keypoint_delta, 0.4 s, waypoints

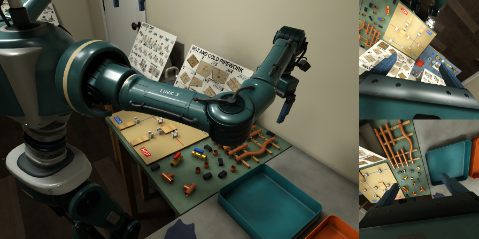R 262 397 627, -6 100 6, 53 9 -84, 110. L -183 172 957, 0 100 0, -85 0 53, 110. Base. Camera 683, 0 58 82, 100 -1 0

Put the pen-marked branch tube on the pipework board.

R470632614510512481520489487 L500500500 B500500500
